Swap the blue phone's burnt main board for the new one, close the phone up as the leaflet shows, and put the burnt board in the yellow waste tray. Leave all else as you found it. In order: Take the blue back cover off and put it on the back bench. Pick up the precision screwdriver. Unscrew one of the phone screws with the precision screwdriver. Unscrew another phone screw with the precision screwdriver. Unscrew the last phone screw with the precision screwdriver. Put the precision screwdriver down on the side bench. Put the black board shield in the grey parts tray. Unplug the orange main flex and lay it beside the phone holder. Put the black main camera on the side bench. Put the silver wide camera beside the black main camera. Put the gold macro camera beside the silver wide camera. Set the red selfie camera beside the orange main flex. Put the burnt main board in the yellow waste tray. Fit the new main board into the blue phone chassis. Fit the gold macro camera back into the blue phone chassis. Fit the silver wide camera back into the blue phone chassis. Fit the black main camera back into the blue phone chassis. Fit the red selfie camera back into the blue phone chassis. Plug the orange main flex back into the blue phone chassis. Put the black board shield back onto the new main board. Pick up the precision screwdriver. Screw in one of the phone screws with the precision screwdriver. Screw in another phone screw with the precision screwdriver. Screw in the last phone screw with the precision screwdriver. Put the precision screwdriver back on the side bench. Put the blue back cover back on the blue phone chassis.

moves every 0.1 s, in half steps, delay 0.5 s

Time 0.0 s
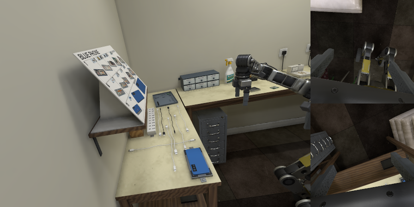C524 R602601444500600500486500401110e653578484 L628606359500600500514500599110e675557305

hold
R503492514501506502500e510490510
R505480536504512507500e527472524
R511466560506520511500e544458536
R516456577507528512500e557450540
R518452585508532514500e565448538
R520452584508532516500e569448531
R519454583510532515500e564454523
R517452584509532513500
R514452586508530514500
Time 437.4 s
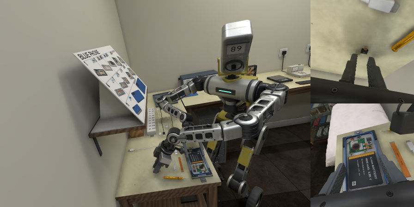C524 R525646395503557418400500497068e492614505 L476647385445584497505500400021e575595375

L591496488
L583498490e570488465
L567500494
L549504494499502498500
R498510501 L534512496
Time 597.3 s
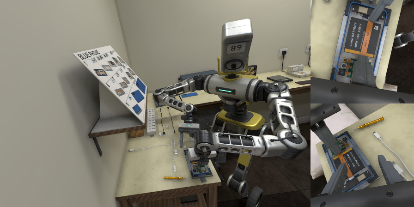C524 R518640406473562426406500534062e489598503 L528648386498593537600500505000e600607358

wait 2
L500498500
L500492504
L499486519
L497486533
L497494542
L500500543
L500504534
L500504521
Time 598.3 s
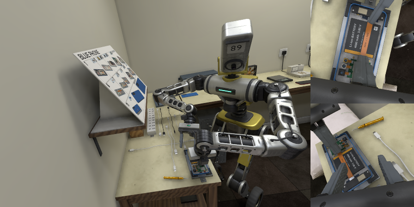C524 R518640406473562426406500534062e489598503 L528646388498593537600500505000e600606358

hold
hold
L500500500
hold
hold
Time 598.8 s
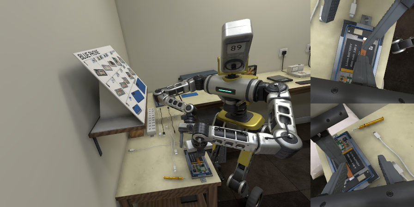C524 R518640406473562426406500534062e489598503 L527646397498593537600500505000e597607360

L500502500
L500504500
L500506500
L500508500
L499508498
L499506498
L500506500
L500508500
hold
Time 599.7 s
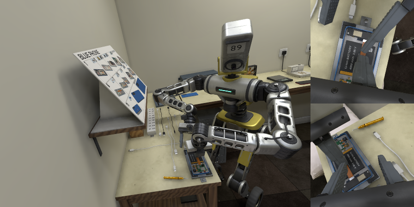C524 R518640406473562426406500534062e489598503 L527647398498593537600500505000e597608360

L500506500
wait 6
L499498498
L500488496500500500514
L501476481500500500506
L504472464500500500507
L504480435
L506488409497500499532
L510496400
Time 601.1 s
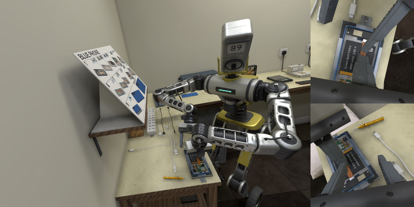C524 R518640406473562426406500534062e489598503 L527646397498593537600500505013e597608360

L514506402496502500514
L512514408
L509518418497502499500
L505520434
L504520452
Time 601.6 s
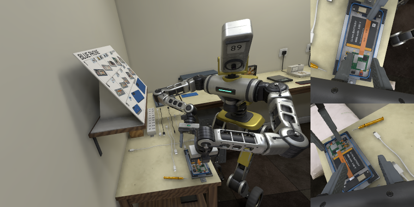C524 R518640406473562426406500534062e489598503 L529642378498593536600500505036e601604357

L503512476
hold
hold
hold
hold
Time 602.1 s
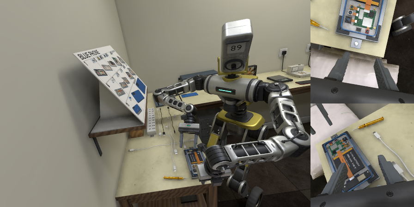C524 R518640406473562426406500534062e489598503 L532646357499594535600500504050e601603357

R492490520504506498500
R483480541509512495500
R478476557511518492500e497466533
R476478565515522490500
R476484565517522489500
R477488562516522487500
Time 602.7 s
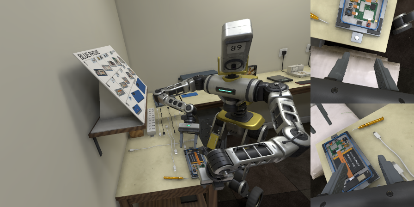C524 R517640406473562427406500534062e488597504 L532647356499594534600500504050e601603357

R476492558516522487500
R475494556516524487500
R476496553515524485500
R475496552515522485500e506480533 Le502500499
R475494552516522487500
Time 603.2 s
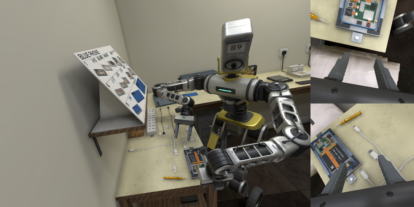C524 R511634423467574441414502551062e488590515 L532647356499594534600500504050e602602357

R476494553516522487503
R479496554514524488500
R481498558514524488496
R481498562515522485500
R479498568513520486500
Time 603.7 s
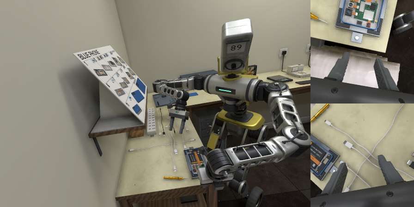C524 R504633438466585460428504569062e489586525 L532647356499594534600500504050e602602356

R480500574510518485506
R481502580509518486500
R483502588506518486500
R485500594506516486500
R486500601506516486500
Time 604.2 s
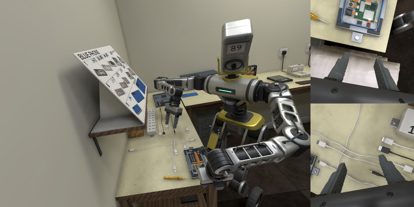C524 R498632456472594481447501584065e493585536 L532647356499594534600500504050e602602356

R486500605506518486500
R484502606506518486500
R484504606508516485500
R487504604508516485500e566512547
R490502600507516487503
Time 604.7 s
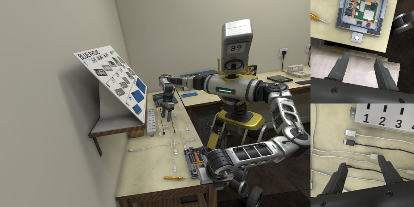C524 R493632479482598489460502592061e506587558 L532647356499594534600500504050e602602356

R495500598505514488500
R500500598504512491497e563512530 Le498498501
R499500596503508496500
R496500595502504499500
R498502598e564492518
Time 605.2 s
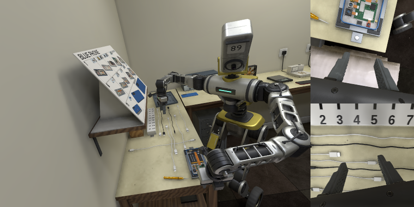C524 R489632508495600497476502597061e526589574 L532647356499594534600500504050e602603356

R498502598502502499500
R496502599
R495502598501502502500
R497504597501502502500
R499506596
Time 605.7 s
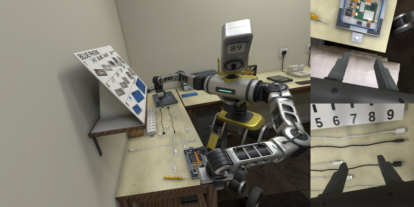C524 R488632535500600499483501599060e544591582 L532647356499594534600500504050e601603357

R502506597502502499500e522504502
R502506597502504499500 Le501496497
R504506597
R508508596501502502503e513500500
R505512595
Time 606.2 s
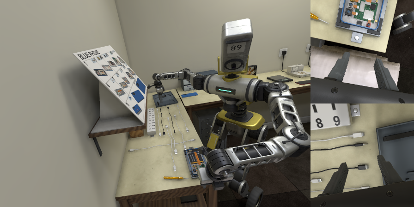C524 R487633563500600499485501599060e556589584 L532647356499594534600500504050e602602357

R502516597500500500497
R503522596e486504499
R506524592
R505524586503500501500
R503524578
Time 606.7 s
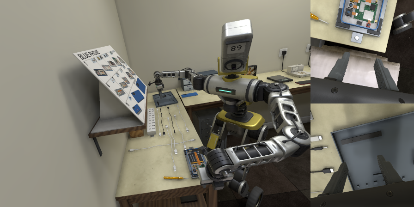C524 R488635590500600499487501599063e559589584 L532647356499594534600500504050e602601356

R503520562
R503514544
R501506522
hold
R498500501
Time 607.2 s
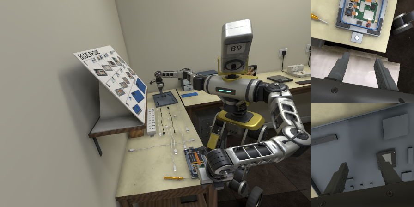C524 R490641615501600499487501599058e553590583 L532647357499594534600500504050e602602356

hold
R500500500
R500500500500500500503
R500508504
R499516507500500500495
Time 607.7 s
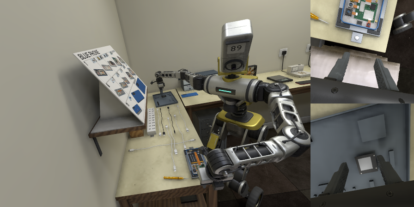C524 R490644623500600500487500599058e549590583 L532647356499594534600500504050e602602356

R499520507
R498520505501502502493
R500518504
R499512503
R498506501
hold
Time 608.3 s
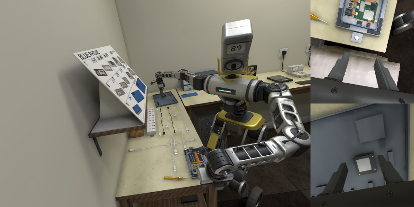C524 R490646625501600500487500599061e548591582 L532647356499594534600500504050e602602356

R500502500
hold
hold
hold
hold
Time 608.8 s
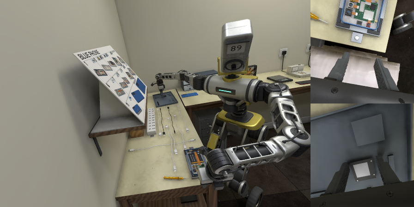C524 R490650625500600500488500599054e548592582 L532647356499594534600500504050e602602356

hold
R502502499
hold
R499500498
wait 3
R500502500
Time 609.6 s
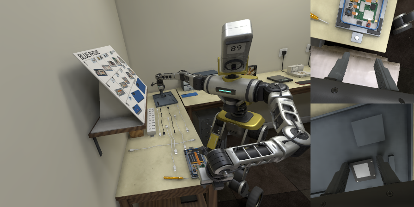C524 R490650625500600500488500599054e548592582 L532647356499594534600500504050e602602356

R500502500500500500497
R502502499500500500507
hold
hold
hold
hold
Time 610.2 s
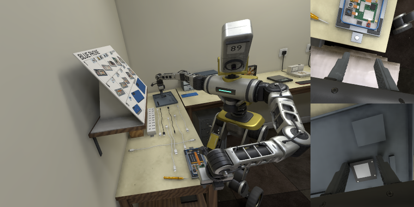C524 R490650625500600500488500599051e548592582 L532647356499594534600500504050e602602356

R500500500500500500497
R500500500500500500507
R500500500500500500506
hold
R500500500500500500505
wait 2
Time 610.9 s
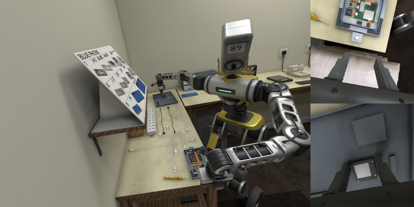C524 R490651625500600500488500599048e548592582 L532647356499594534600500504050e602602356

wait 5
R500494500e500506500
R500486500
R501480497
R501476493
R498468488
R497464486
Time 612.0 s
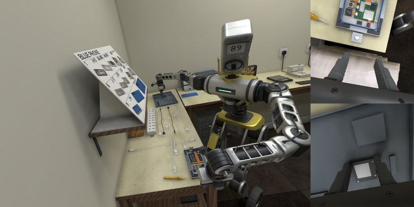C524 R490650625500600500488500599046e548593582 L532647356499594534600500504050e602602356

R500478491
R501494497
hold
hold
R498494471
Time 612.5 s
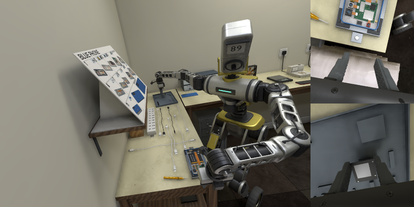C524 R490642623500600500488500599046e550590583 L532647356499594534600500504050e602602356

R498486440
R498480415e536504504
R497480400497502499500
R495480396
R494482395
R494488395e504504500
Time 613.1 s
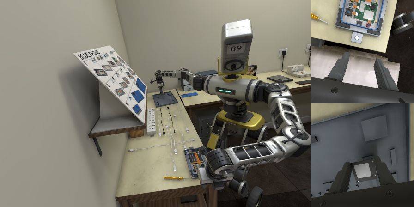C524 R489640616500600501488499599046e554589583 L532647357499594534600500504050e602602356

R495494394497502499500
R495494392
R495494392500502500500e481506499
R496496391
R498498390497502499500
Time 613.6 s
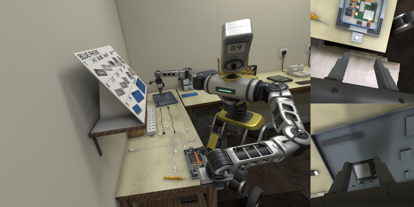C524 R488635590500600500489500599046e560590584 L532647356499594534600500504050e602602356

R501498391
R499496392e449500493
R500496394
R503498394500502500500
R503500394
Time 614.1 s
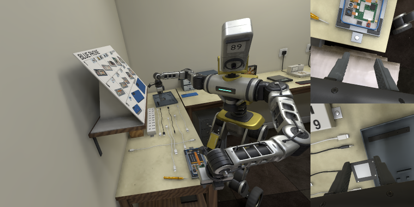C524 R488634557500600500491500600046e554590583 L532647356499594534600500504050e602601356

R503500394
R505500395
R510500395
R512500394499502498500
R513502393
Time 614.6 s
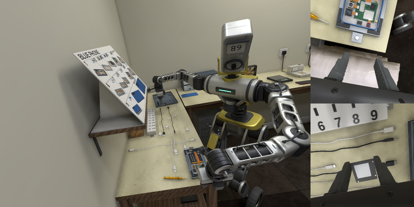C524 R488633530500600500492500600046e537588579 L532647357499594534600500504050e602602356

R515502392498502501500
R518500393
R520502392e427494410 Le500500500
R522504393
R522502400
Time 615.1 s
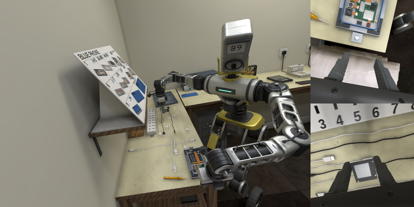C524 R491633498501600500493500600046e513587566 L532647356499594534600500504050e602602356

R523504411
R519504429
R516504449500502500500
R508502473
hold
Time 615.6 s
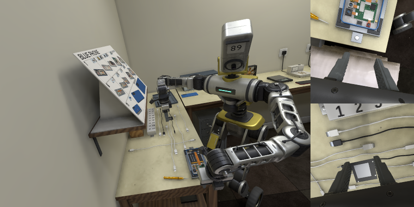C524 R497634468500600500493500600046e494587540 L532647356499594534600500504050e602602356

hold
hold
R509502475
R518502445
R528504424e488492418
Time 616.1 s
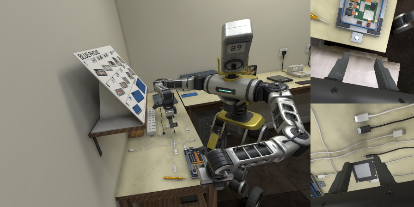C524 R501635456500600500494500600046e490587527 L532647356499594534600500504050e602602356

R531506413
R530506412
R528506412
R527508415
R527508418498502501500
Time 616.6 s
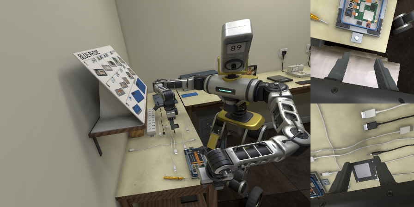C524 R504635448500600500494500600046e488586516 L532647356499594534600500504050e602602356

R525506423
R522506427
R521506428
R521506430
R520506435
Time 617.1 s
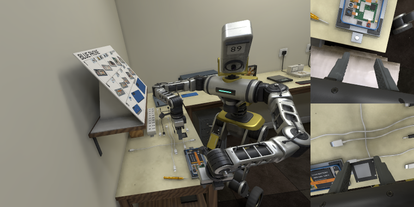C524 R512637424500600501494499600046e490586490 L532647356499594534600500504050e602602356

R517506439
R515506438
R515508438
R514510441
R512510446
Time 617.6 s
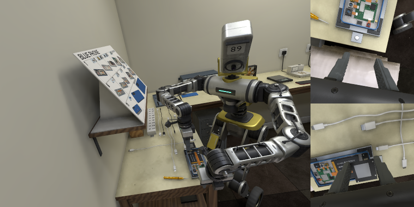C524 R519639404500600500495500600046e498587471 L532647356499594534600500504050e602602356

R511512460
R506512474
R503512485
R502514490
R500512496
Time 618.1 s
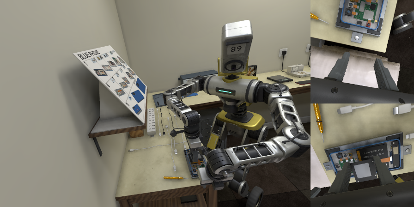C524 R523641387500600500495500600046e510588456 L532647356499594534600500504050e602602356

R499508498
hold
R500502500
hold
R500500500
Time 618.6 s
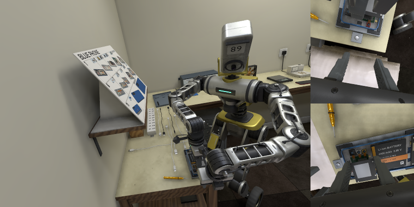C524 R524645382500600500495500600046e514590453 L532647356499594534600500504050e602602356

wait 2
R500502500500502500500
R499504498
R499506498500502500500
R499506498
R499504498
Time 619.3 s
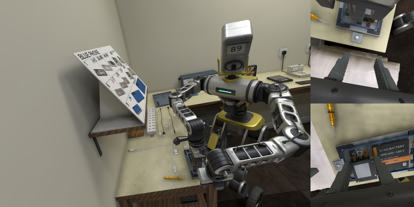C524 R524646381500600500495500600046e514590453 L532647356499594534600500504050e602602356

R499504498
R500506500
R500506500
hold
R500502500
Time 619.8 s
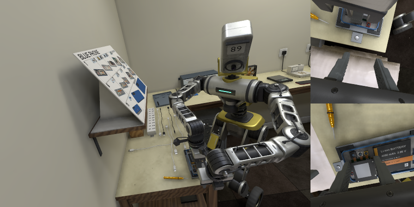C524 R524647381500600500497500600046e514591452 L532647356499594534600500504050e602602356

hold
hold
hold
hold
R500502500
hold
